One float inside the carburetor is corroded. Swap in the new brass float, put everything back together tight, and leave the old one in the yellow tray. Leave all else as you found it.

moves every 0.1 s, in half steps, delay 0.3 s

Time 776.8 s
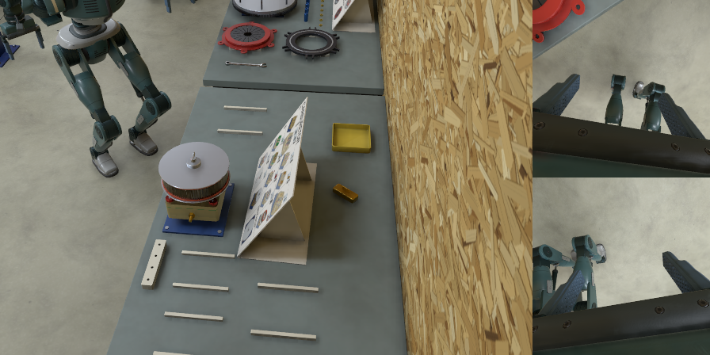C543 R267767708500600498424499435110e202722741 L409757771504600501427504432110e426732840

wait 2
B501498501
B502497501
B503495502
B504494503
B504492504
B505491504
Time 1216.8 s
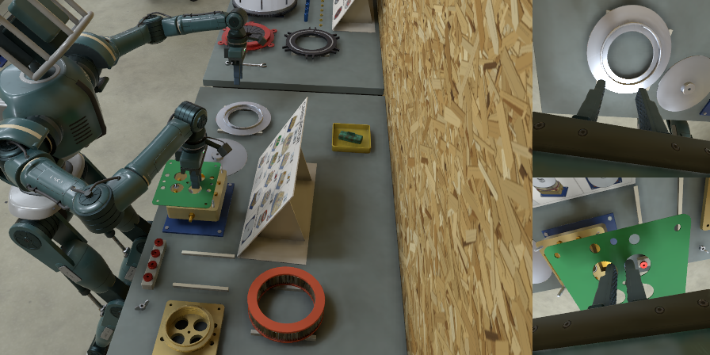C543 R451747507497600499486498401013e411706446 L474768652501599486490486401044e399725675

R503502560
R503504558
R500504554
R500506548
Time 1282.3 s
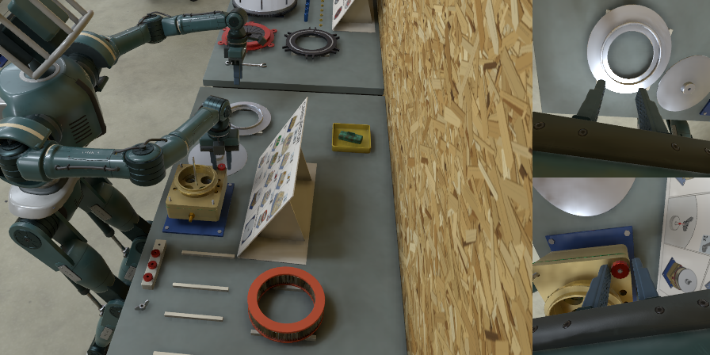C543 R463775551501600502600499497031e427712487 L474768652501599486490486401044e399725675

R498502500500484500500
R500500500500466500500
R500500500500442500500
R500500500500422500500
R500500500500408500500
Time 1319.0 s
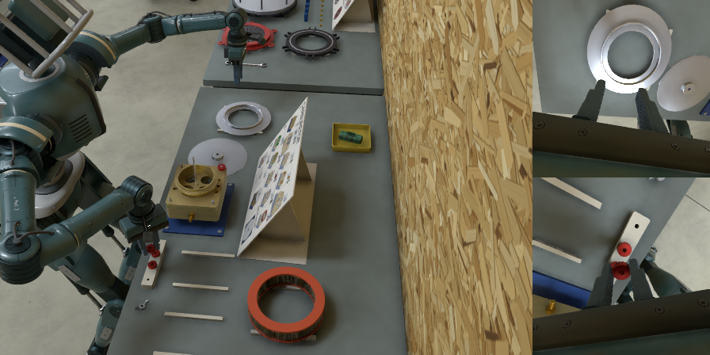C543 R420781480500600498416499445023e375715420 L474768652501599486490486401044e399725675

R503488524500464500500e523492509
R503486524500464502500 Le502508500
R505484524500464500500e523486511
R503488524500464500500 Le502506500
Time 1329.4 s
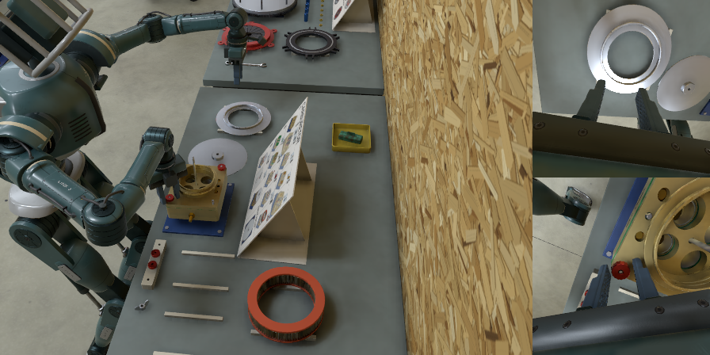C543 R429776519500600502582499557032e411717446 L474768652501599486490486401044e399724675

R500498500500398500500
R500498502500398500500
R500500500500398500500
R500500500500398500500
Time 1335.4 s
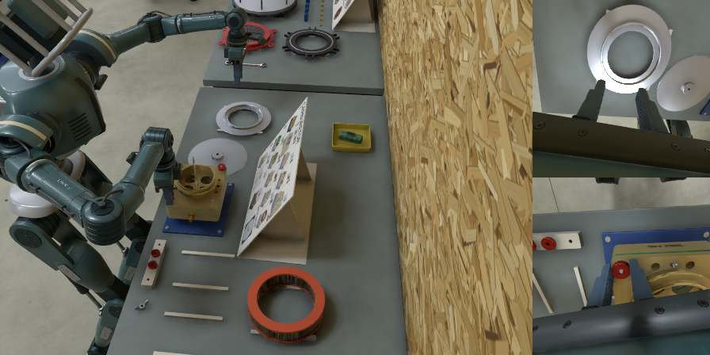C543 R430776519499600501506499600023e411716446 L474768652501599486490486401044e399724675

R500500500500592500500 Le502508500
R500500500500578500500
R500500500500556500500
R500500500500534500514
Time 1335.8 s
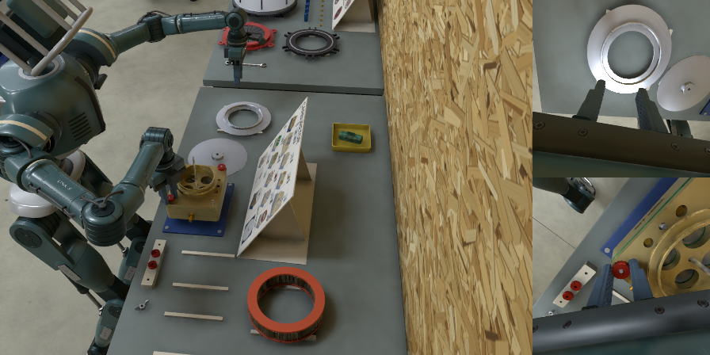C543 R429776519500600502575499566023e411717446 L474768652501599486490486401044e399725675

R500500500500516500508
hold
hold
hold
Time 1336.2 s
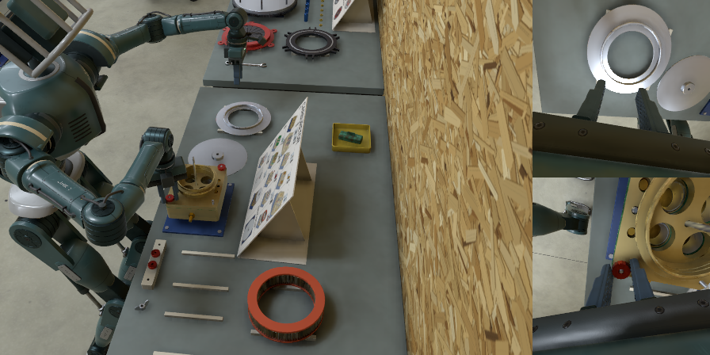C543 R429776518501600501596499527030e411717446 L474768652501599486490486401044e399724675

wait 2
R500502500500498500500
R500502500500490500500
R500500500500476500500
R500500500500452500500
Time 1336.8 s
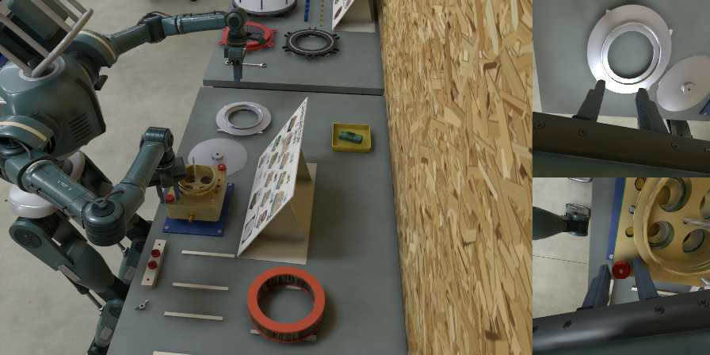C543 R429776518501600501597499526031e411717446 L474768652501599486490486401044e399724675

R500500500500432500500
R500500500500414500500
R500500500500402500500
R500500500500398500500
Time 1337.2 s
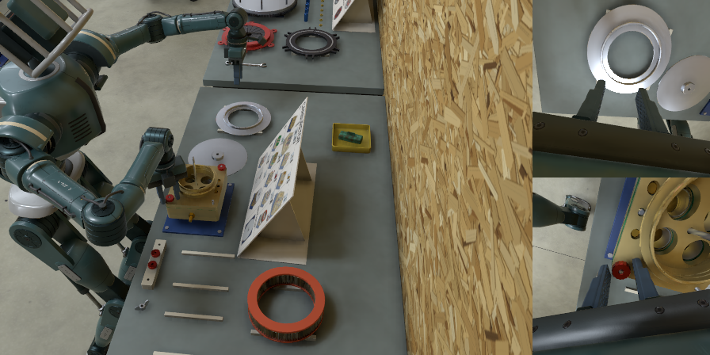C543 R429776519501600502589499545031e411717446 L474768652501599486490486401044e399724675

R500500500500398500500
R500500500500398500500e500490500
R500500500500398500500
R500500500500398500500
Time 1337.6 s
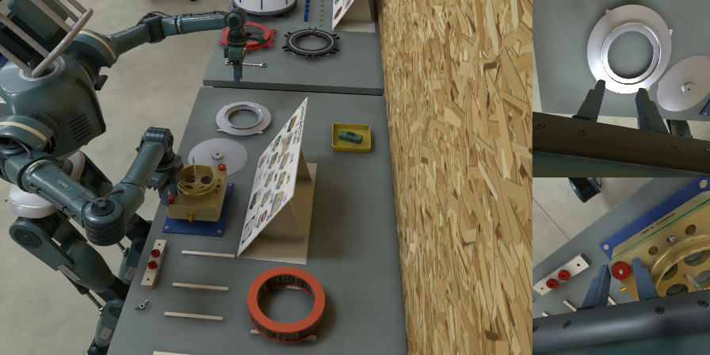C543 R430776519500600502538499592031e411717446 L474768652501599486490486401044e399724675

R500500500500396500500
R500498500500398500500
R500500500500398500500
R500500500500398500500
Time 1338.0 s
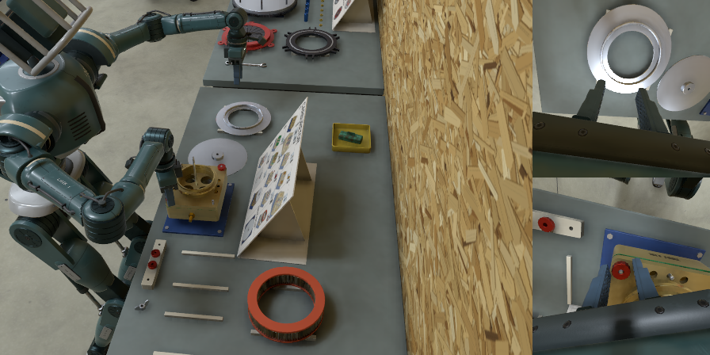C543 R429776520498600501462499592031e411715446 L474768652501599486490486401044e399724675

R500500500500398500500e502490500
R500500500500398500500 Le502506500
R500498500500398500500
R500500500500398500500
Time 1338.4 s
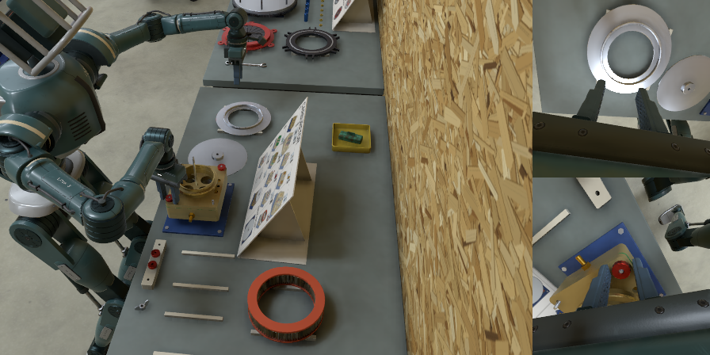C543 R429776520499600499408499539031e412715446 L474768652501599486490486401044e399724675

R500504500500398502500
R500500500500398500500
R500498500500398500500
R500500500500398500500
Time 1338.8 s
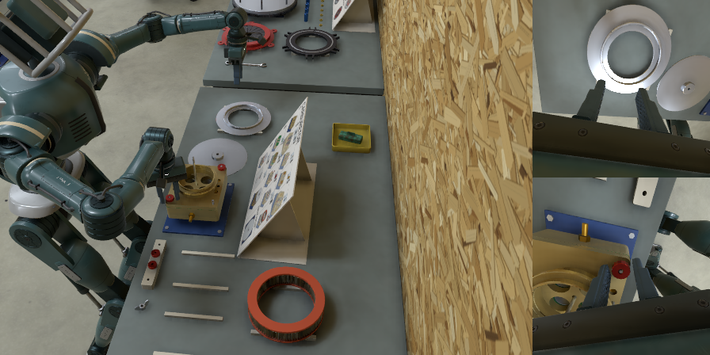C543 R428776520500600498407499462031e412713447 L474768652501599486490486401044e399724675

R500500500500398500500
R500500500500398500500
R500500500500398500500e502490502
R500500500500396500500
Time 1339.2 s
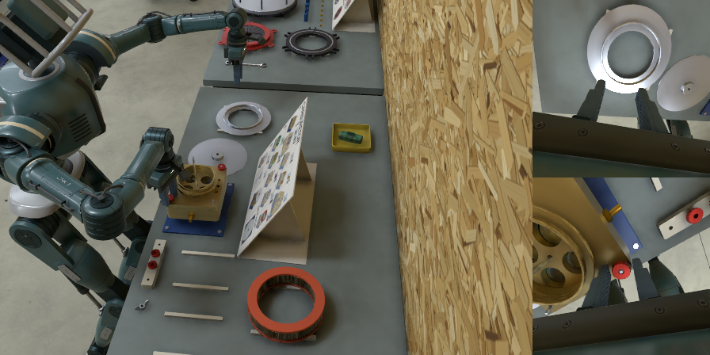C543 R428776520501600498461499408031e412713447 L474768652501599486490486401044e399724675

R500500500500400500500
R500500500500410500500
R500500500500422500500
R500500500500444500500
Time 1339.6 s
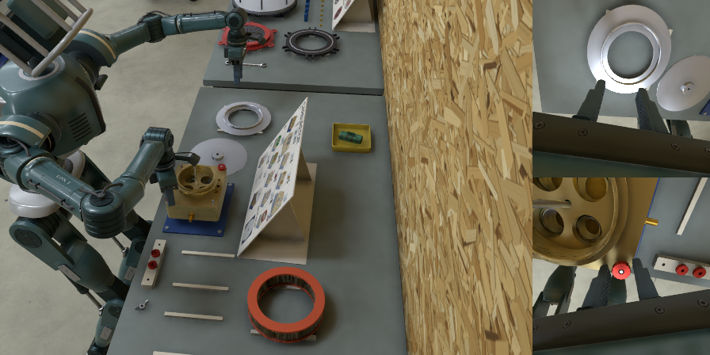C543 R428776519502600499538499408031e412711447 L474768652501599486490486401044e399724675

R500500500500466500500
R500500500500484500500
hold
hold
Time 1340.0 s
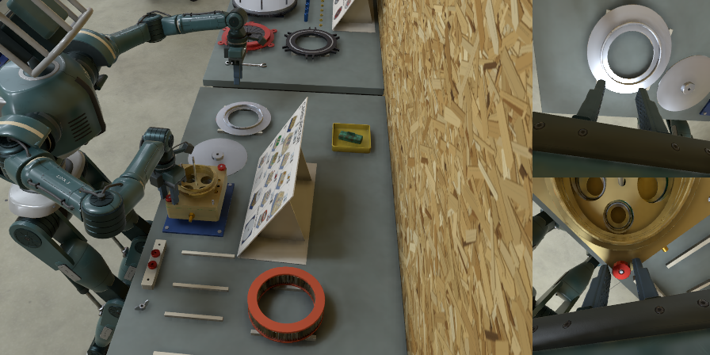C543 R428776519502600500583499444031e412711447 L474768652501599486490486401044e399724675

R500500500500500500468
hold
hold
hold
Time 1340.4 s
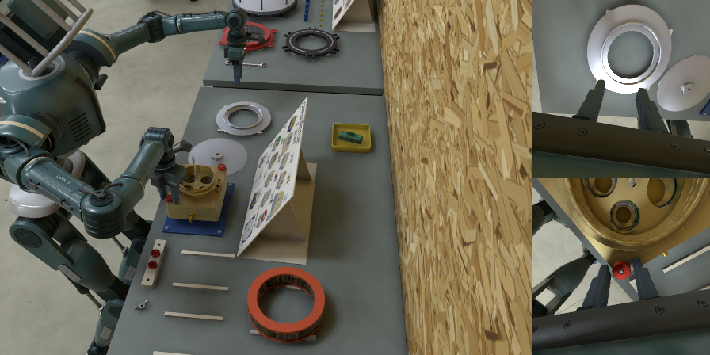C543 R428776519502600501587499450031e412711447 L474768652501599486490486401044e399724675

R500500500500502500500
R500500500500512500500
R500500500500524500500
R500500500500546500500
